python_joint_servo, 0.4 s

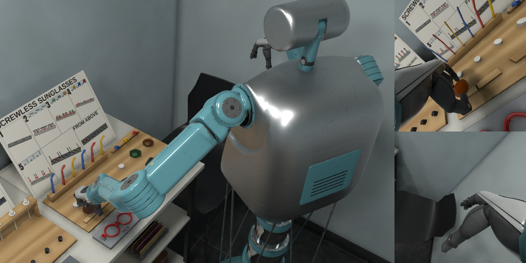R joints 35 10 -12 119 9 -112 16, 485 -201 309, 0 0 -100, 100 0 0, 96, tips 15 -12 123, 21 106 124, 4 106 125. L joints -45 61 10 95 20 -26 65, 266 575 37, 1 -1 -100, -85 -52 0, 24, tips 16 -20 107, 16 -73 108, 6 -44 67. Torso joints 425. Base. Camera -757 773 1264, 66 -38 -65, -45 -89 7
right.servo_j([0.605, 0.170, -0.202, 2.080, 0.160, -1.949, 0.279])
right.gripper.move(0.096)
right.move_thumb(0.015, -0.012, 0.123)
right.move_index(0.021, 0.106, 0.124)
right.move_middle(0.004, 0.106, 0.125)
left.servo_j([-0.780, 1.068, 0.171, 1.653, 0.343, -0.457, 1.134])
left.gripper.move(0.024)
left.move_thumb(0.016, -0.020, 0.107)
left.move_index(0.016, -0.073, 0.108)
left.move_middle(0.006, -0.044, 0.067)
torso.move(0.425)
base.move(0.000, 0.000, 0.000)

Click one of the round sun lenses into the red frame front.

right.servo_j([0.605, 0.170, -0.203, 2.079, 0.159, -1.949, 0.279])
left.servo_j([-1.060, 0.826, 0.362, 1.834, 0.184, -0.388, 1.097])
left.gripper.move(0.009)
left.move_thumb(0.016, -0.023, 0.106)
left.move_index(0.016, -0.070, 0.107)
